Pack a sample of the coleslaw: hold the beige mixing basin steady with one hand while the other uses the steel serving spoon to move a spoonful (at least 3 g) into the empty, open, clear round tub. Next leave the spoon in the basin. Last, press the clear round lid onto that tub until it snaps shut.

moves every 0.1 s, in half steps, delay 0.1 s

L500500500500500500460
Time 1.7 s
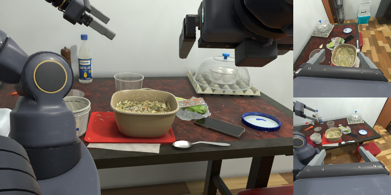C521 R530522352502550587600498499110e461473269 L477528453577555533525522406110e382501374

L505502503502504506460
L510504505506512511460
L519510509511522522460
L530514514516534531460
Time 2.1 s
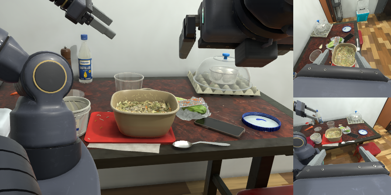C521 R530522352502550587600498499110e461473269 L478529454575558530518526405079e382499376

L543520516518544538469
L550526518522552543500
L555530516522558543500
L557530515520562542500
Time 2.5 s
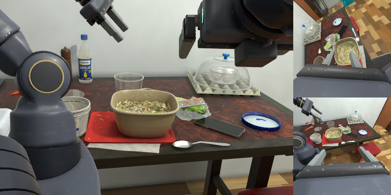C521 R530522352502550587600498499110e461473269 L487534457564575516477539411042e388488394

L561534512517562539500
L564538509517566539500
L566540509516568537500
L564542505513568534500
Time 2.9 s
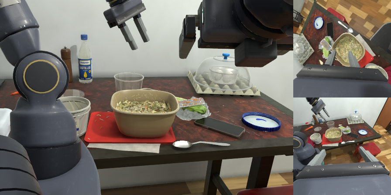C521 R530522352502550587600498499110e461473269 L500541459543590501429535439040e406477416

L565546500508570531500
L568548497505572530500
L570552495503572529500
L567554491500572527500
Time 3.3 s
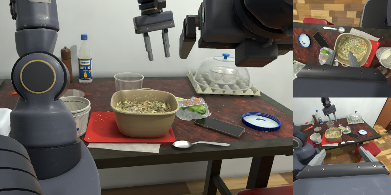C521 R530522352502550587600498499110e460473269 L515551459519598490403518485040e434471429

L567560487498574528500
L565562481496574527500
L564566478491574526500
L561568474489574525500
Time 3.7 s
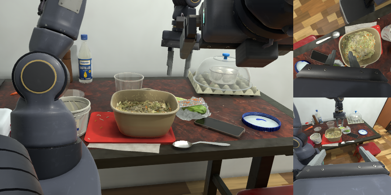C521 R530522352502550587600498499110e460473269 L529564456492598485408498538040e465475434

L556570472486570523500
L552572467483570524500
L549572463480566523500
L545570463480562523500
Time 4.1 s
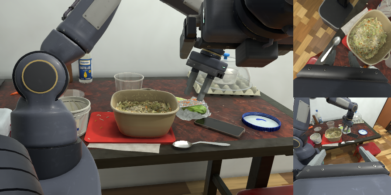C521 R530522352502550587600498499110e460473268 L541579450465593485440491580040e491489436

L534560468481554519500
L526554469483546518500
L517542476485536513500
L513532481488526510500
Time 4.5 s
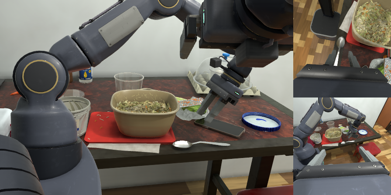C521 R530522352502550587600498499110e460473268 L548592443447584489474496597040e509506434

L507518489494514506500
L503508495497506503500
hold
hold
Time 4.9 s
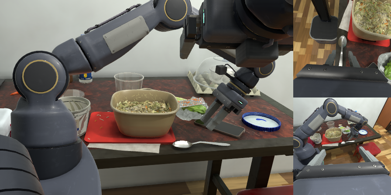C521 R530522352502550587600498499110e460473268 L550595441443582491484500599040e514513433

hold
hold
L497498499
L497496499
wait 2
L497500499500500500490
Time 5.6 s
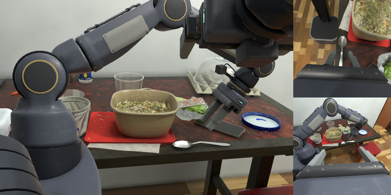C521 R530522352501550587600498499110e460473268 L550595441443582490484500599040e514513433

L496510499
L491520499501500504500
L489536499501500508500
L487546498499500509500
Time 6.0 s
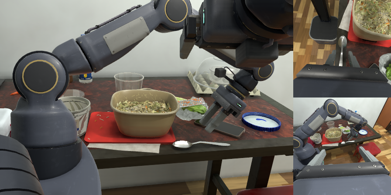C521 R530522352502550587600498499110e460473268 L549598441442581491484500599032e514514433

L487550498499502509500
L489542497498502507500
L491534497
L493524498
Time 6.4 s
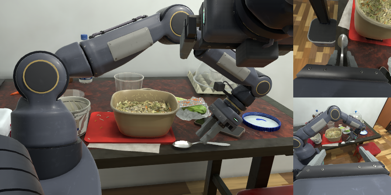C521 R530522352502550587600498499110e460473268 L547608441437577490485500599030e518522433

L496518499
L496512501
L498504501
hold
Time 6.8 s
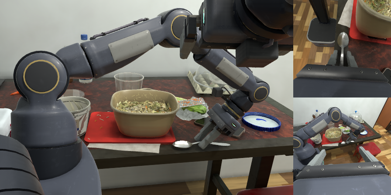C521 R530522352502550587600498499110e460473268 L546612441437577490485500599030e519524433

L497500499500500500470
hold
hold
hold
hold
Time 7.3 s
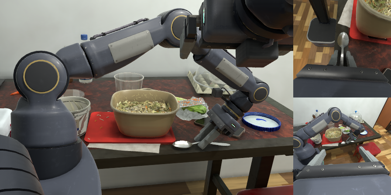C521 R530522352501550587600498499110e460473268 L546612441437577490485500599019e519524433

hold
hold
hold
R495504510499496496460 L499490498
R490512522497492490460 L501482497501500497500
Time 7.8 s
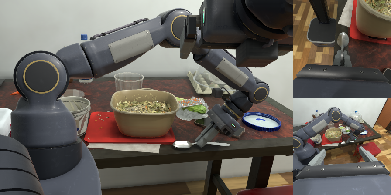C521 R530522352501550587600498499110e460473268 L546612441437577490485500599008e519524433

R483522539495484485460 L503470495503500495500
R479532553493478479500 L505458494502500493500
R477538560492476475460 L506448494501500489500
R474540565493474473464 L504440492500502487500
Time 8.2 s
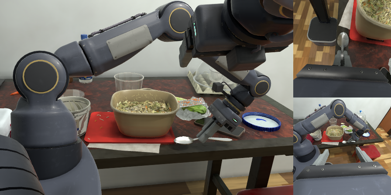C521 R527526360498553585599488510081e465472271 L547606440439579491485499599008e517519432

R472540565493474473500 L500434494501504485500
R474540565491474471500 L498430494501508485500
R476540564491474471500 L498430494501508483500
R476540564492472473500 L498428494503508482500
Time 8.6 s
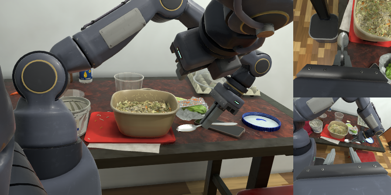C521 R523535374493559581591471529045e473470277 L547593439448585493488500599008e510506432

R474540565492474473500 L497430497503508482500
R474540565493474473500 L494432502503508482500
R474542565493474471500 L487446512502506480500
R478540564493474473500 L479462526502504479500
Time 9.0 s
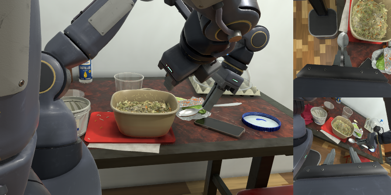C521 R518544388490566575576456548045e483469288 L547579438459591498494500600008e500493431

R477540566491472471500 L469480541501502477500
R477542566491472471500 L463490554501500477500
R476540564493474473500 L459496557501500477500
R478540564493474473500 L459496557501500477500
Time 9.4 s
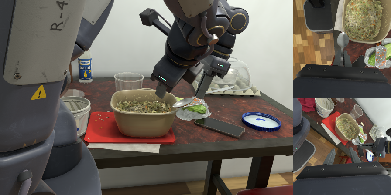C521 R514553402489572568555447565045e490470301 L542574446474597499495500600008e487484434

R478540564492474473500 L459496557501500477500
R478540564492474473500 L459498555501500477500
R480540561493474473500 L462496552502500479500
R478540564493474471500 L463496549502500480500
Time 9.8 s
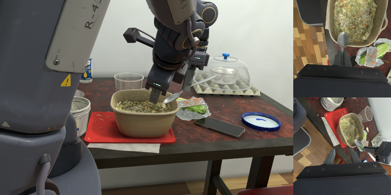C521 R509562416491578562530443576045e493472318 L534574458491600499495500600008e472479438

R481538560493474473500 L472496538501500485500
R482532554493478477500 L480496523501500489500
R487524540495484483500 L490496509
R489516526498488486500
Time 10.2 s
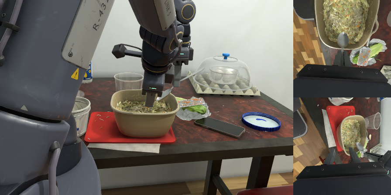C521 R506570429496583556504444583045e490476334 L528574467503600500496500600008e464477439

R495508512 L499498498
hold
R499498498500500500500
R499498496
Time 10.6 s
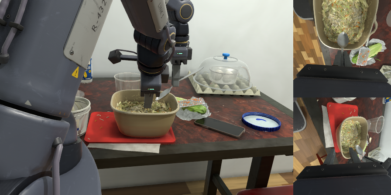C521 R504572433498584555496445584045e489478339 L528574467503600500495500600008e463477439

hold
hold
R499498496 L499498496
R498496494
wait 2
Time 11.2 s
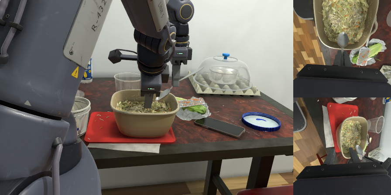C521 R504572432498584554496445584045e489478338 L528574467503600500495500600008e463477439

hold
R497512505
R498526513
R498542521 L499498496
R498550526
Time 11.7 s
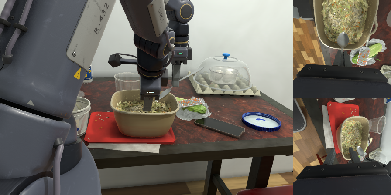C521 R504576434498584554496446584045e489479341 L528574467503600500495500600008e463477439

R498554526
R498550526 L497498497
R498540521 L497500497501500497500
R497528516500500500462 L497502497
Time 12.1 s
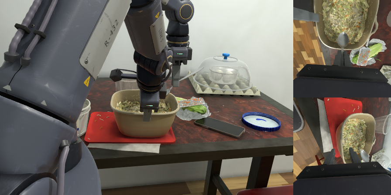C521 R504587440497584554496446584045e492486349 L527574467503600500495500600008e463477439

R497516509 L492512496500500494500
R497508505 L491522497501500489500
L489528497501500485500
L487532498501500485500
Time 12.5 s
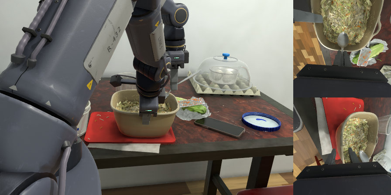C521 R504590442497584554496446584033e493489353 L526577467509600501496500600008e461476439

L487532498501500485500
L487532498501500485500
L489532497500500485500
R499498498 L489532497500500487500
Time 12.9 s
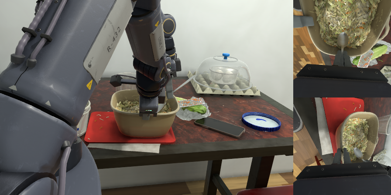C521 R504591442497584554496446584008e493489353 L524585467520598501495500600008e459476439

L491532497
L492528496
L491528497501500502500
L487524498499500504500
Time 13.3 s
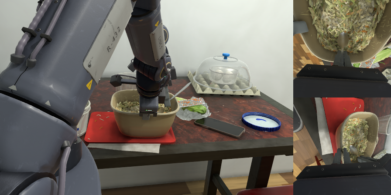C521 R504591442497584554496446584008e493489353 L522592467524597501496500600008e460477441

L482520497499500509500
L478514497500500513500
L474510498501500516500
L472508496499500517500
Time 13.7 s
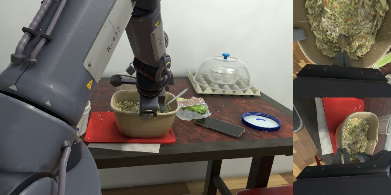C521 R504590442497584554496446584008e493489353 L519596466517598501496500600008e462478442

L470508497499500517500
L472506496499500517500
L473504496500500515500
L472504498500500513500
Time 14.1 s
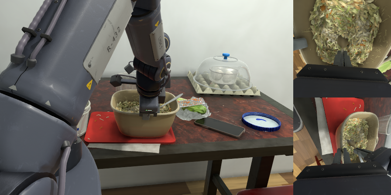C521 R504590442497584554496446584008e493489353 L513598466505600500496500600008e465479442

L472504496500500513500
L474502498499500511500
L476500497499500511500
L476498497500500513500
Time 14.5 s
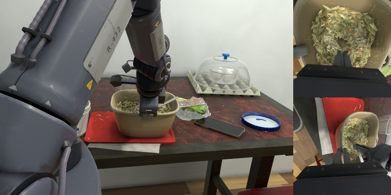C521 R504590442497584554496446584008e493489353 L508599466497600500496500600008e466479442

L484492497501500516500
L491486497500500519500
L497482497500500519500
L499480498498500521500
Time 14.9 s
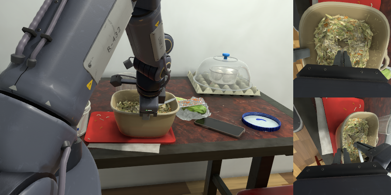C521 R504590442497584554496446584008e493489353 L505597466486599499495500600008e468479441

L504476499499500523500
L506474498500500525500
L506472498499500530500
L506470498498500532500
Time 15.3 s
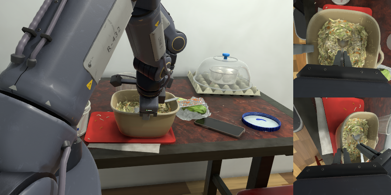C521 R504590442497584554496446584008e493489353 L506592466469595499495500600008e473481441

L510466499498500532500
L510464499499500530500
L510466499499500523500
L508474498499500515500
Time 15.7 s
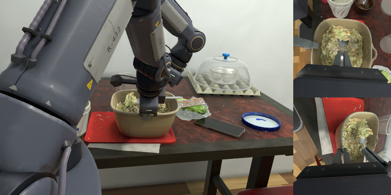C521 R504590442497584554496446584008e493489353 L508586466449586498495500600008e483485440

L503484497501500508500
hold
hold
hold
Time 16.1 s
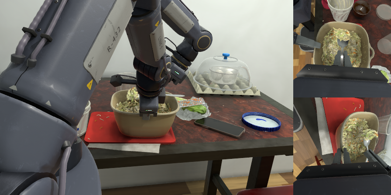C521 R504590442497584554496446584008e493489353 L509583466444583498495500600008e486487440

hold
hold
L498496501499502503500
L497494503500502506500
L498492507500504513500
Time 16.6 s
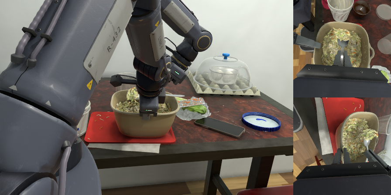C521 R504590442497584554496446584008e493489353 L509583466444583498496500600008e486487440

L497490509500506519500
L497488509500508521500
L496486514500508521500
L494486521500512519500
